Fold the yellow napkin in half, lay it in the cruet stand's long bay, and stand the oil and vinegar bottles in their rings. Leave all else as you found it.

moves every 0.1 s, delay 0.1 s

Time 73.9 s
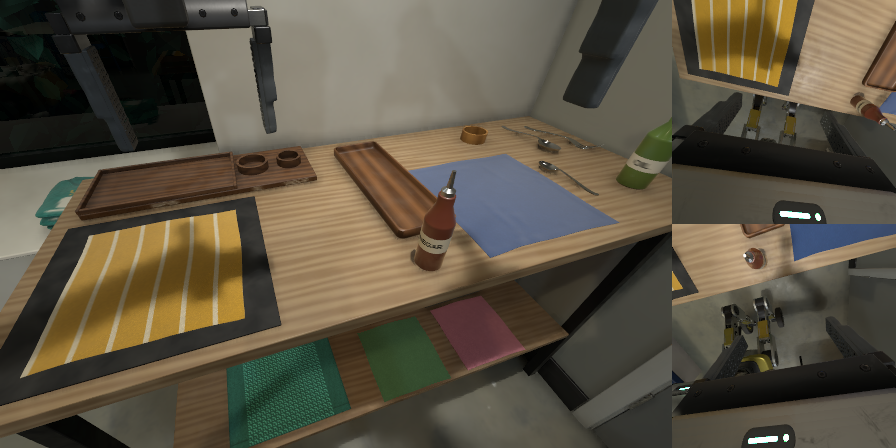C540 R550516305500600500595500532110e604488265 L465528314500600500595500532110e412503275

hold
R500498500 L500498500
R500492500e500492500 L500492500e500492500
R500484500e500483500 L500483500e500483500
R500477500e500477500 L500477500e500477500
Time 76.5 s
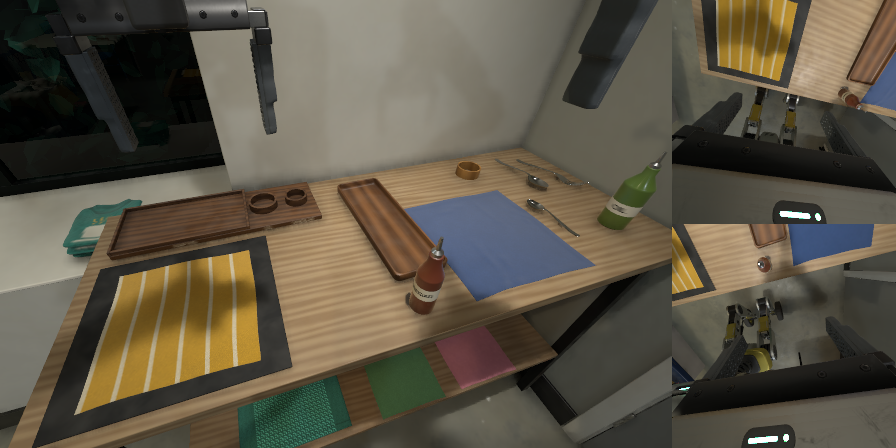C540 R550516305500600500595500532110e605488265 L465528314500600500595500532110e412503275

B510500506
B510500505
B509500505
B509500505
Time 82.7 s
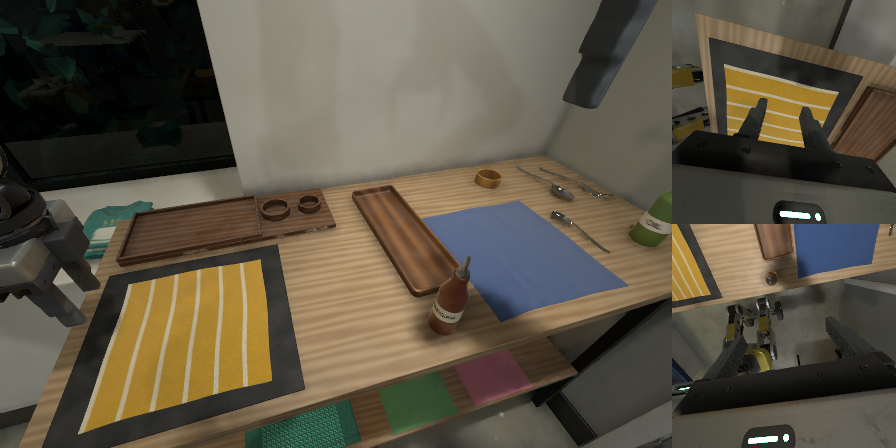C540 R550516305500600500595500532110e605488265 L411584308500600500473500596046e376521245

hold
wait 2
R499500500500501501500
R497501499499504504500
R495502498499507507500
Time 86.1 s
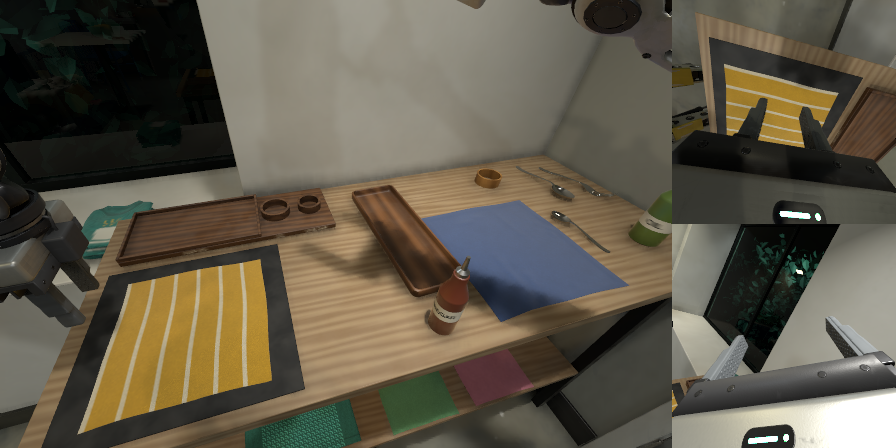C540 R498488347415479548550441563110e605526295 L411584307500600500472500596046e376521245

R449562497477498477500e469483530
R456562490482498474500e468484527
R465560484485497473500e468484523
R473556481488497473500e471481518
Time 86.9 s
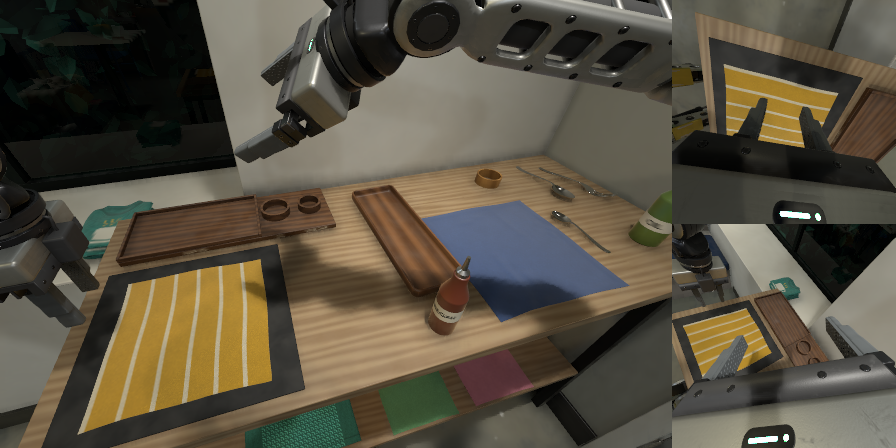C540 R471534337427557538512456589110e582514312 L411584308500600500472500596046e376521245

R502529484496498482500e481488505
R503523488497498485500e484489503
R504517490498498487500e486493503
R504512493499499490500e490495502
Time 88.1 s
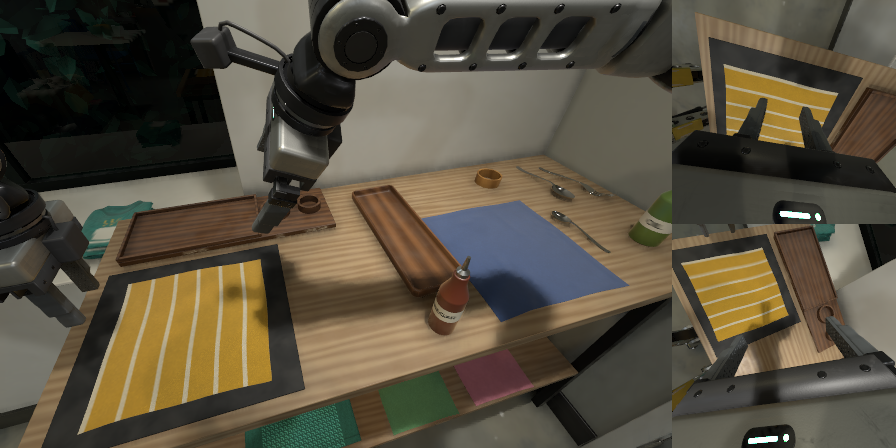C540 R472551328452582530492462592110e570507314 L411584308500600500472500596046e375521245

R496509497496499493493 L500504499
R494513495495498491500 L500505500
R492516494493498488490 L500507500
R491518494492498486500 L500509500
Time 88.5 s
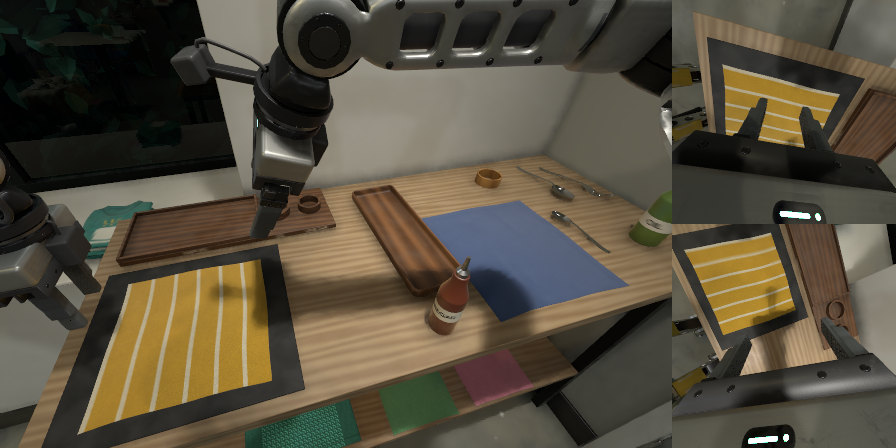C540 R470555327461589523486469594087e565507316 L411586307500600500472500596046e375522245

R491519494492498486491 L500509500
R492521494493497487500 L500509500
R492523494493497487490 L500509500
R492525495494498488500e469505502 L500509499
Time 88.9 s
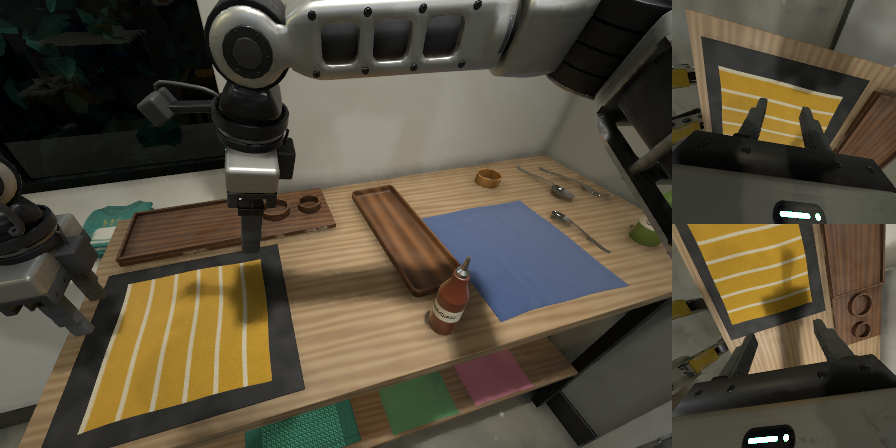C540 R466564324480597511477484596069e551507318 L411590307500600500472500596046e375523246

R493524496495499490491 L500509499
R494524496495499491500 L500509500
R495525497496498493490 L500509501
R496525498497499495500 L500509501
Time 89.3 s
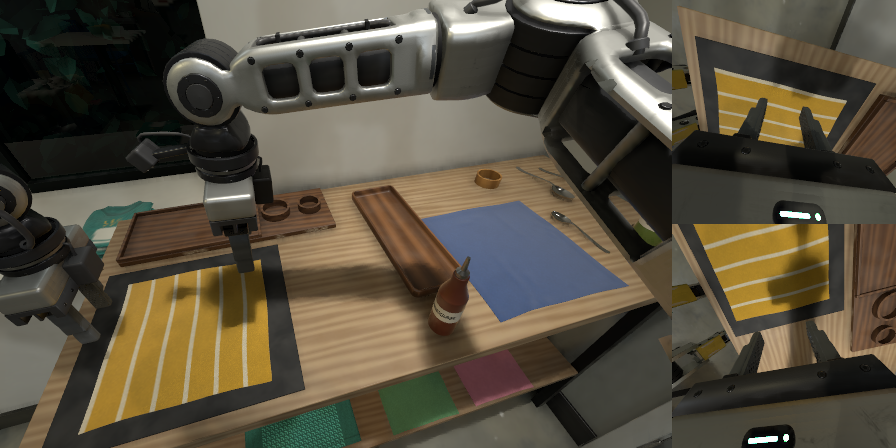C540 R463576322496600502473497596050e537513319 L411595307500600500472500596046e375525246

R499525499498499496496 L500508500
R500526500 L499508500
R500527500500500499500e495510501 L499508500
R500527500 L500509500e501501502
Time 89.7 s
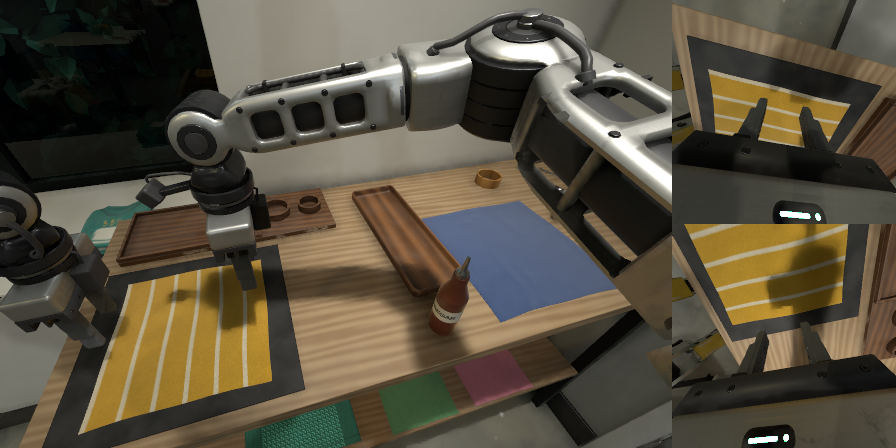C540 R463586322500600500472500596046e534517320 L410598307500600500472500596046e375527246

R500527500 L500509499e501500502
R500526500 L500508500
R500525500 L500508500
R499520501 L500507500
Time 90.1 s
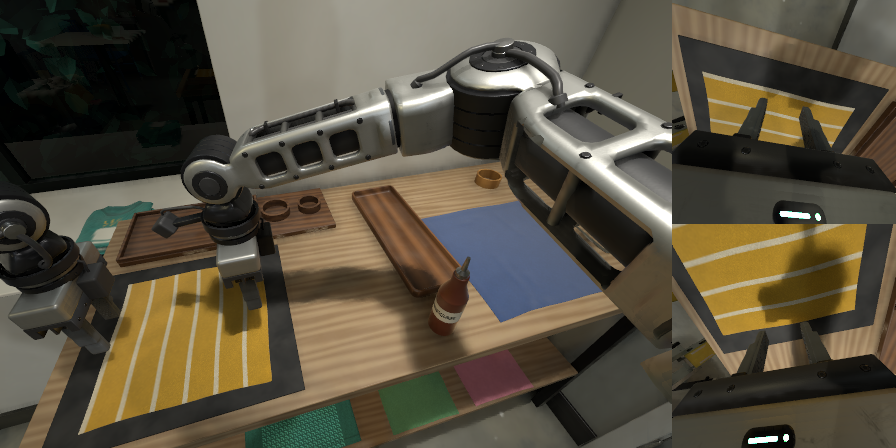C540 R463597322500600500472500596046e532522320 L410601307500600500472500596046e376527247

R499515501 L500505500
R499510500
R499506499 L500501500
hold
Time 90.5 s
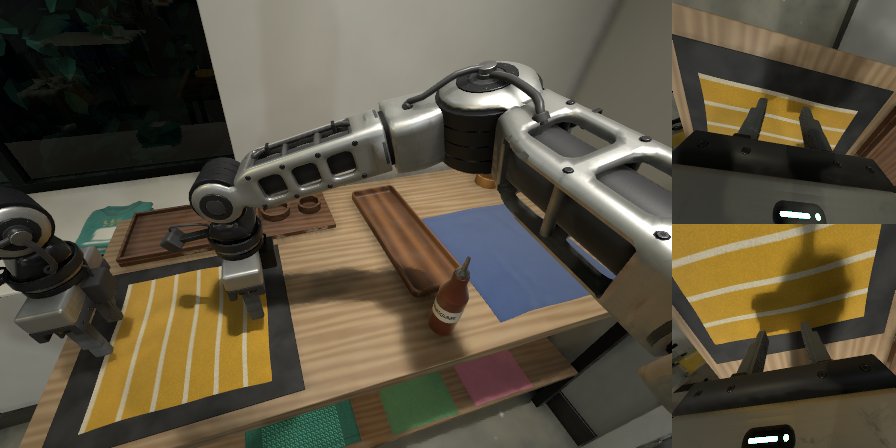C540 R462603322500600500472500596046e531526321 L410603307500600500472500596046e376528247

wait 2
R500501500 L501501499
R501503500 L501503499
R501505500 L500505499
R501507499 L500507500
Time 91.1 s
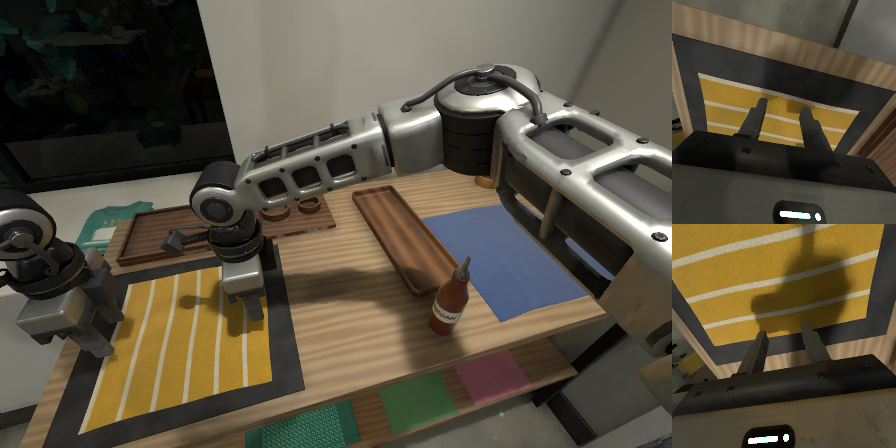C540 R462604322500600500472500596046e531527321 L411604307500600500472500596046e376529247

R500508499 L501508500
R501508500 L502508499
R501508500 L501508499
R501507500 L501507499
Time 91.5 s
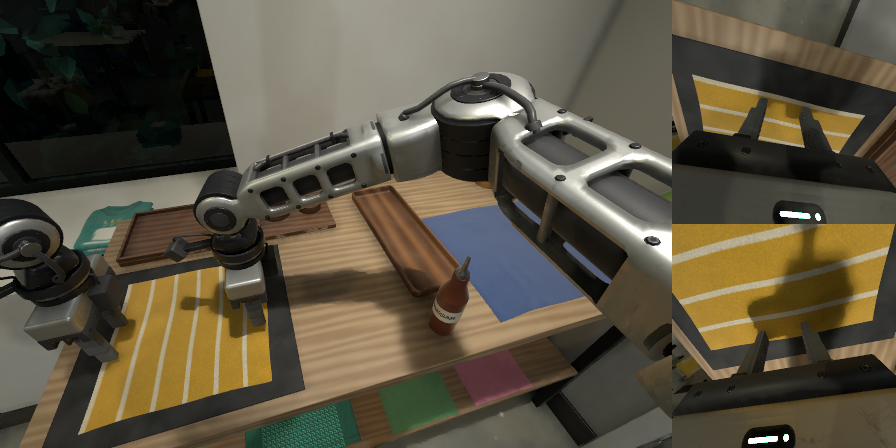C540 R463608321500600500472500596046e531529321 L411607307500600500472500596046e376530248

R500505499 L500506500
R500505499 L500505500
hold
hold
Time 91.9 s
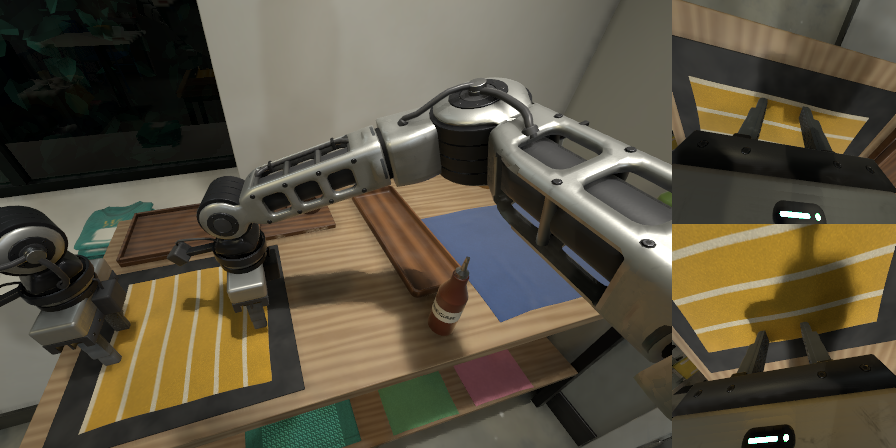C540 R462609322500600500472500596045e530530321 L411609307500600500472500596046e376531248

R500504500500500500496 L500504500500500500496
R500503500500500500490 L500503500500500500490
hold
R500503500500500500496 L500503501500500500495
hold
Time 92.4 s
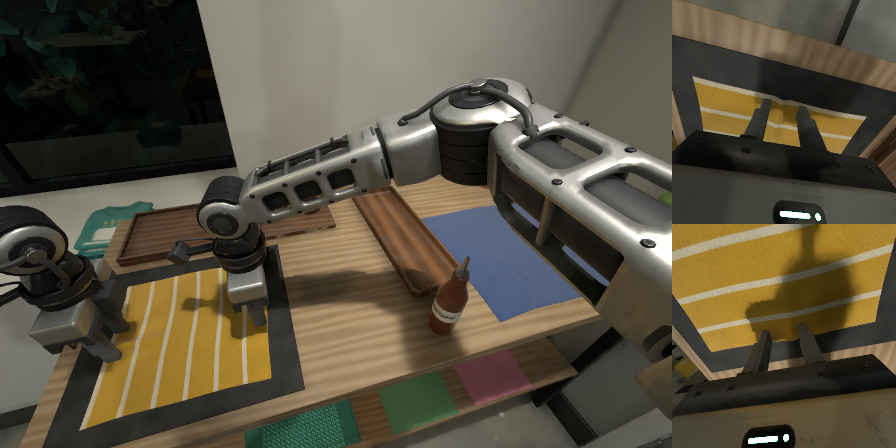C540 R463608321500600500472500596036e531530321 L411609307500600500472500596037e376531248

hold
R500503501500500500494 L500503500500500499495
hold
hold
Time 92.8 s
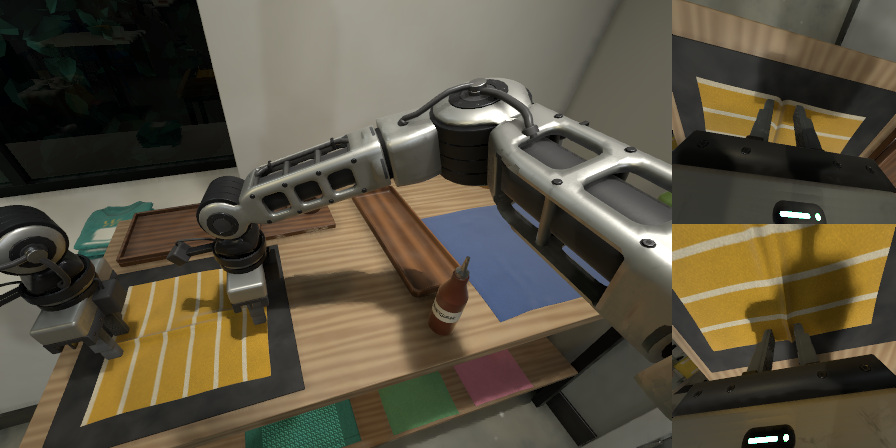C540 R463609321500600500472500596028e531530321 L411609307500600500472500596029e376531248

R500503501500500500495 L500503500500500500495
hold
L499503500500500500497
R500503500500500500495 L499503500500500500494
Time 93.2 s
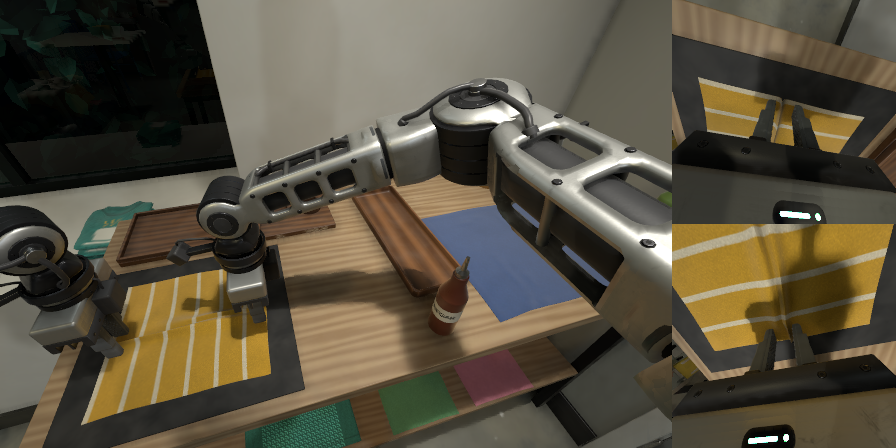C540 R462609321500600500472500596024e531530321 L411609307500600500472500596024e376531248

hold
R500503500500500500497
R500503500500500500494 L500503500500500500495
hold
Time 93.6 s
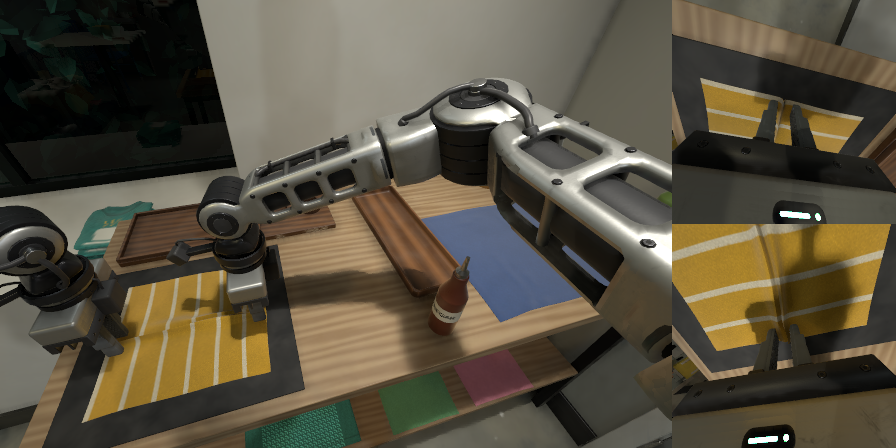C540 R462609321500600500472500596014e531530321 L411609307500600500472500596015e376531248

hold
R500503501500500500495 L499503501500500500495
hold
L499503500500500500497
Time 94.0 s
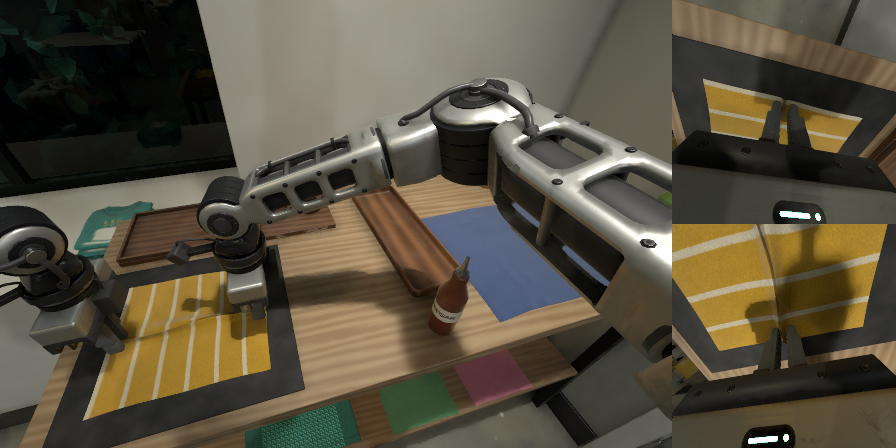C540 R462609321500600500472500596010e531530321 L411609307500600500472500596011e376531248

R500503501500500500497
L500503500500500500497
hold
L499503501500500500505
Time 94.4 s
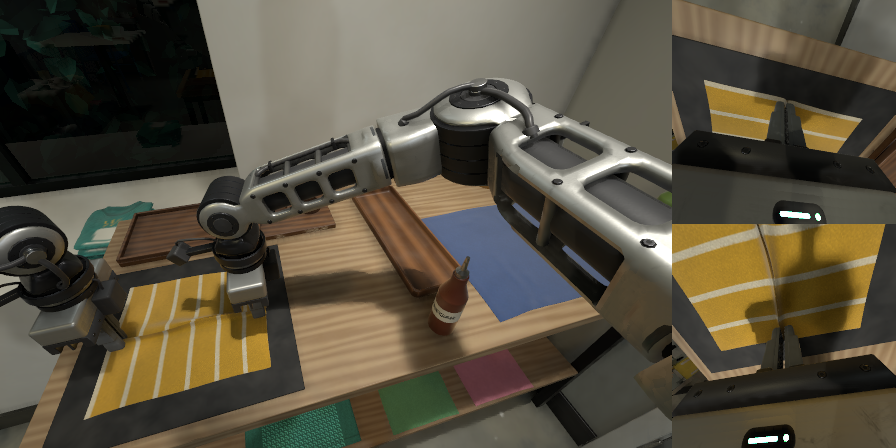C540 R462609321500600500472500596005e531530321 L411609307500600500472500596002e376531248

R500503501500500500495 L499503501500500499495
hold
L500503500500500500500
hold
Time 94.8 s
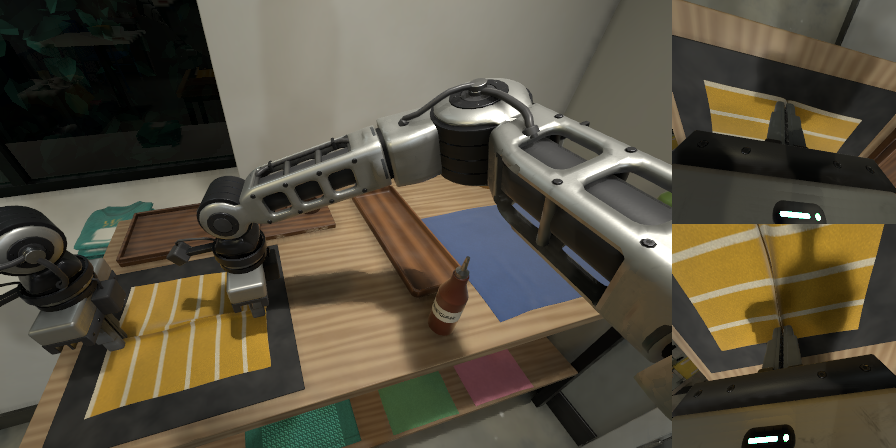C540 R462609321500600500472500596002e531530321 L411609307500600500472500596002e376531248

hold
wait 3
R501502500 L499502501
R501501500 L499501501
R500498501 L499497501
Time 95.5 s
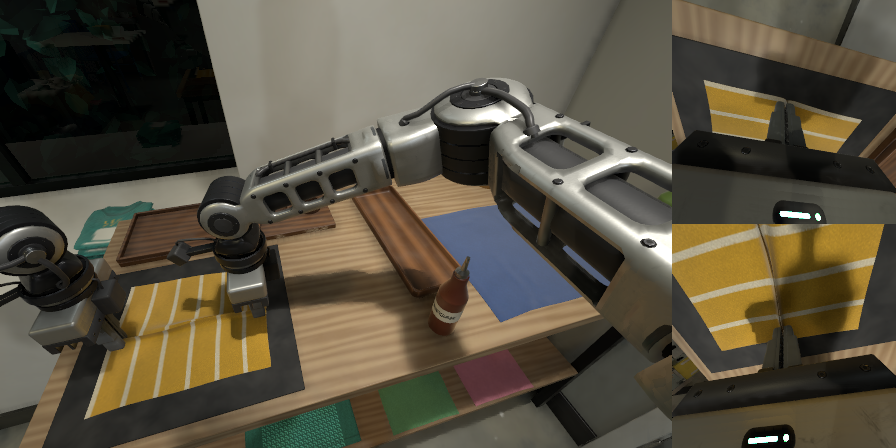C540 R463608321499600500472499596002e531530321 L411608307500600500472500596002e376531248

R500494501 L499493501
R500488501 L499489500
R500485500 L500486500
R500484500e500487499 L500484500
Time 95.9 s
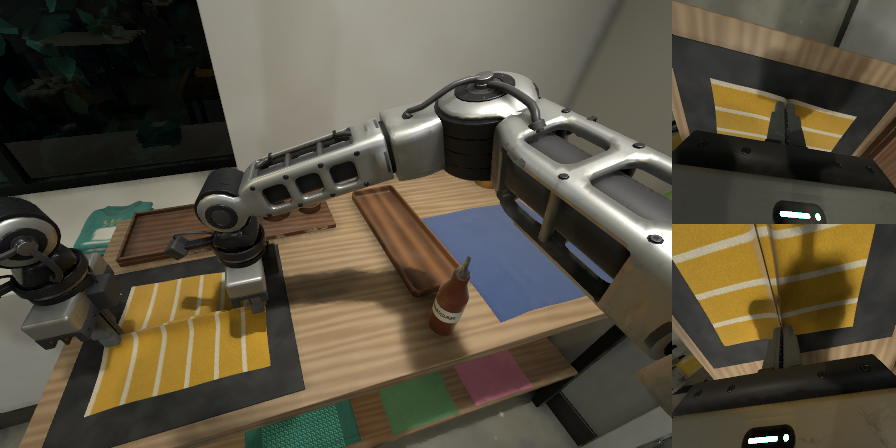C540 R463604321500600500472500596002e532528321 L411604307500600500472500596002e376529247

R501483500e501486499 L500483499
R501483499e501489499 L500483499
R500483500e502492500 L501482500e501490499
R500483500 L501483500
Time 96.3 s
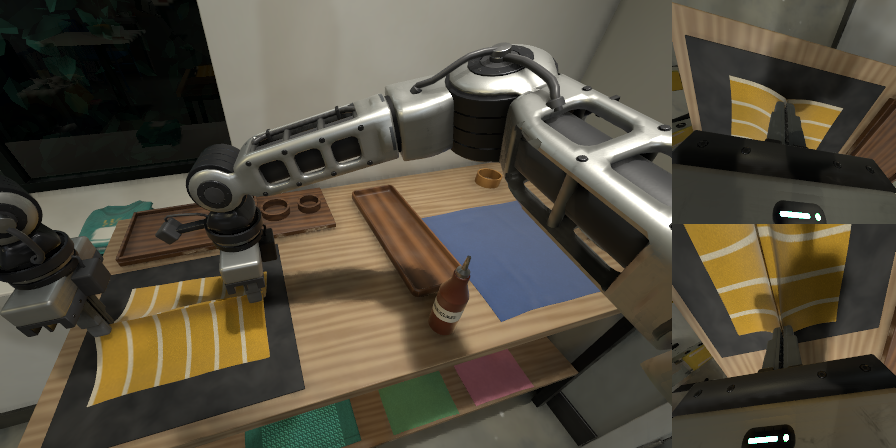C540 R463597321500600500472500596002e532523321 L411597307500600500472500596002e375527246

R500483500 L500483500
R500483499 L499483499
R500483500500500499500 L499483500
R500483501 L500483500
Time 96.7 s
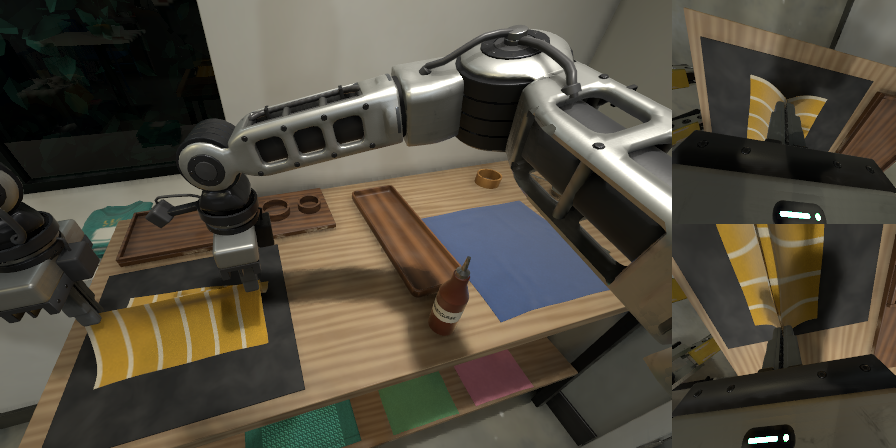C540 R463590321500600500472500596002e533520320 L411590307500600500472500596002e375523245

R500483501 L500483500
R500482500 L500483499
R500482499 L501484499
R500484500 L500484500
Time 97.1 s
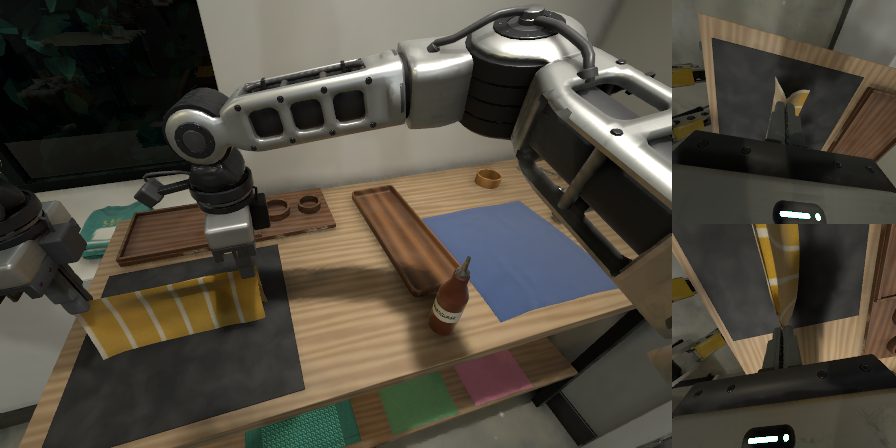C540 R463582321500600500472500596002e534516320 L411582306500600500472500596002e375520244

R500486501 L500485500
R500488500 L500488500
R501491500e501492498 L500491501
R500495500 L500494501
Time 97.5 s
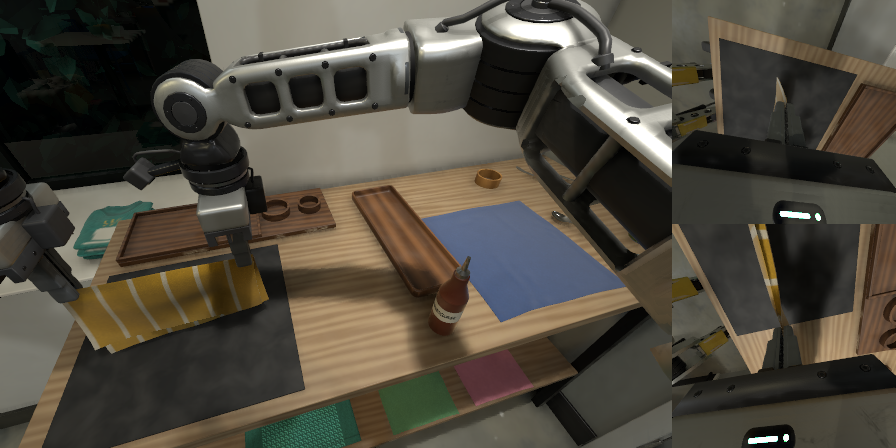C540 R463576321500600500472500596002e534513319 L411576307500600500472500596002e375518244

R500497500 L500497500
L499499500
hold
hold
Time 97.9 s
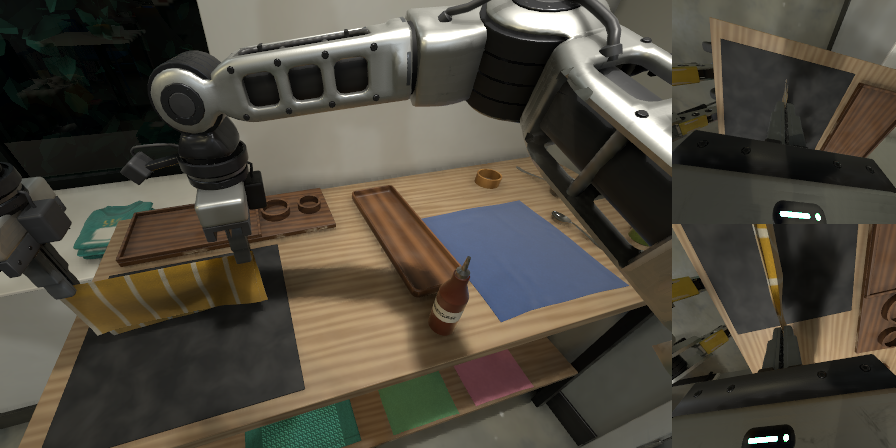C540 R463575321500600500472500596002e534512319 L411576307500600500472500596002e375518244

L500500500
hold
hold
hold
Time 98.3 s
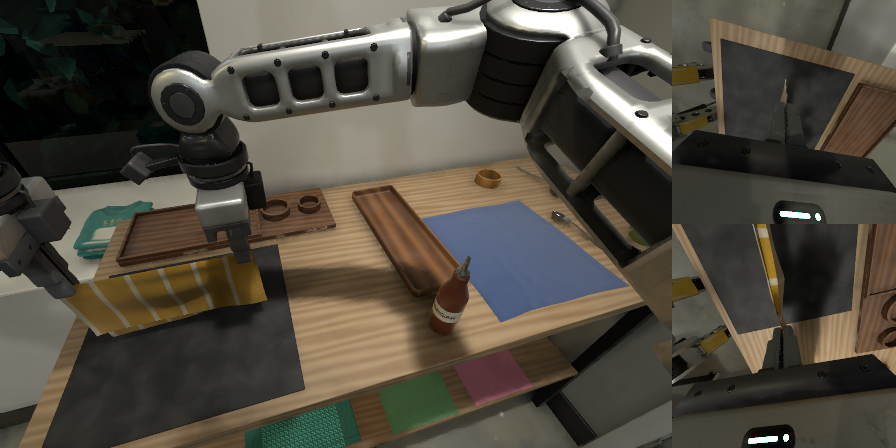C540 R463576321500600500472500596002e534512319 L411575307500600500472500596002e375518244

hold
hold
hold
hold
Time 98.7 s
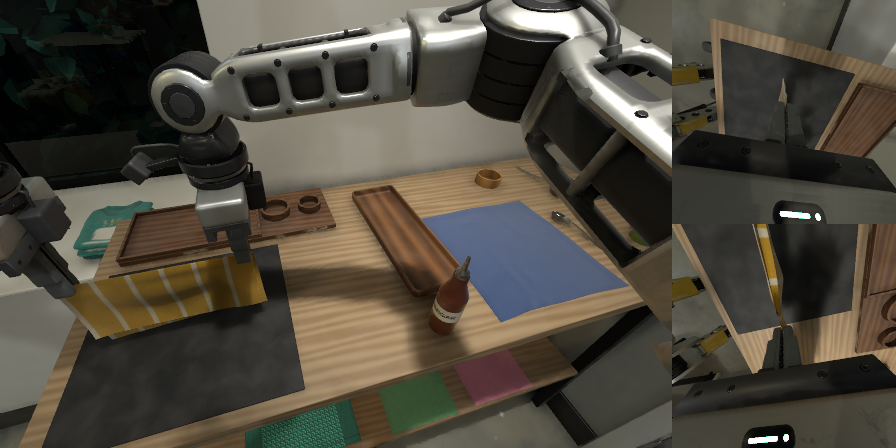C540 R463576321500600500472500596002e534512319 L411575307500600500472500596002e375518244

hold
hold
hold
hold
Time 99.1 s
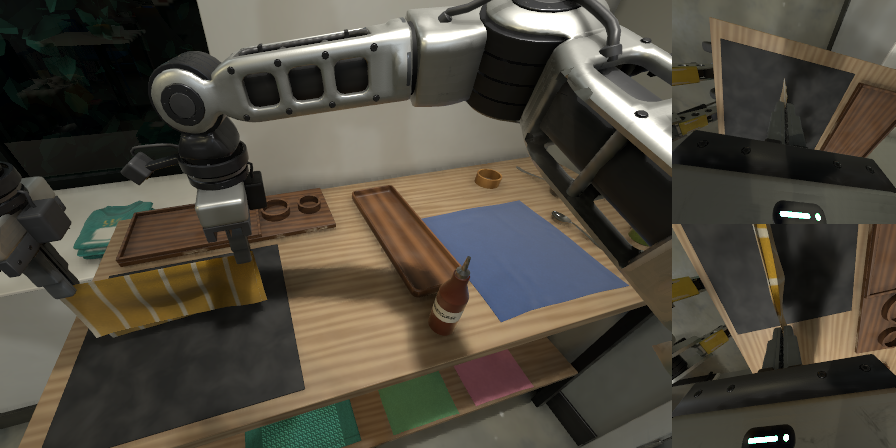C540 R463576321500600500472500596002e534512319 L411575307500600500472500596002e375518244

hold
R500500501 L500500501
L500500502
R499499503501500501500 L499499503501500500500
R499498505502500501500 L498498504502500501500
R498497506503500501500 L497498506503500501500
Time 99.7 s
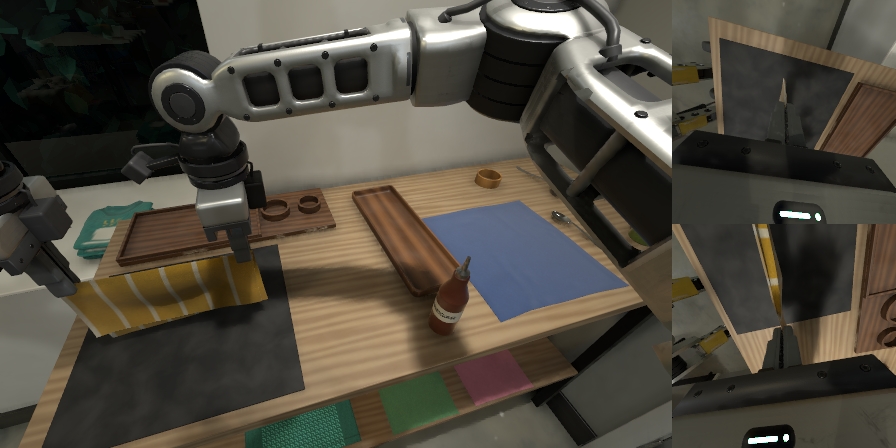C540 R463575322500600501472499596002e534512319 L411575307500600501472499596002e376518244

R497497508504500501500 L497497509503500501500
R497497511504500501500 L496496511504500501500
R496496513505500501500 L496495512505500502500
R495496514506500502500 L495495514506500502500e501495500
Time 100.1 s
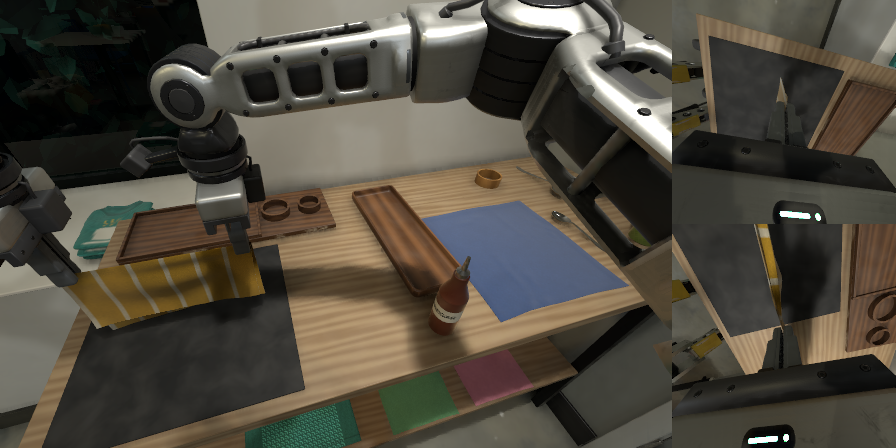C540 R461574326498600506473493596002e534511318 L409574311498600506472493596002e376518245

R494496516507500502500 L494495516507500502500
R494496517507500502500 L494495517507500502500
R494496518508500502500 L494495518508500503500
R494496519509500502500 L494495520508500503500
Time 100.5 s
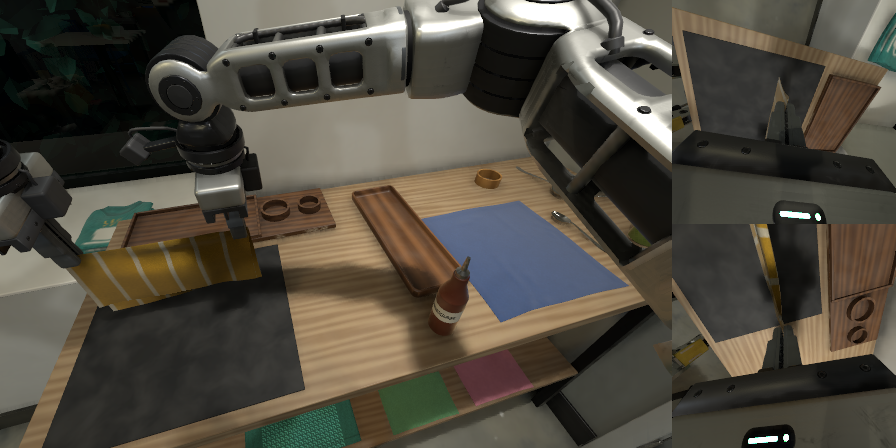C540 R459572333495599516473483595002e533510318 L407572318495599516473483595002e377516245

R494496520508500502500 L494495521508500502500
R494496521508500502500e497496498 L494495520508500502500
R494496521508500503500e498496498 L493496519509500502500
R494496521508500503500 L493497520509500502500
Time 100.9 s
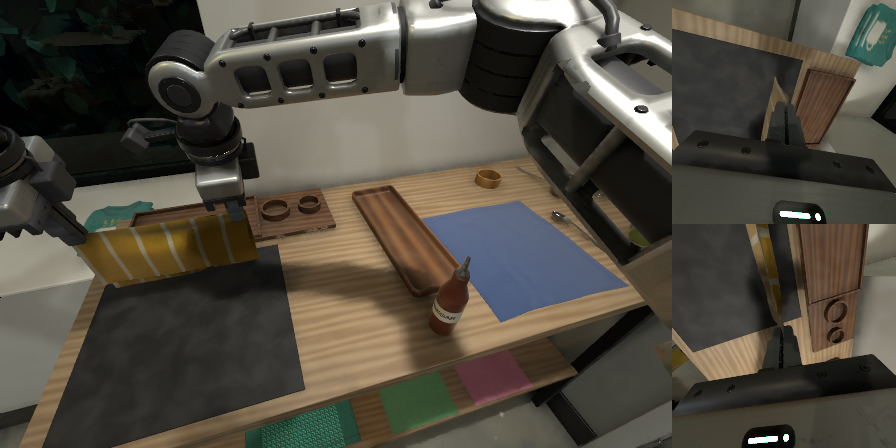C540 R456571342492596528474471592002e532509317 L404570327492596528473471592002e377517247

R494497520508500502500 L493498520508500503500
R493498521508500502500 L493498520508500503500
R493499521508500502500 L493499520508500502500
R493500521508500502500 L493500520508500502500
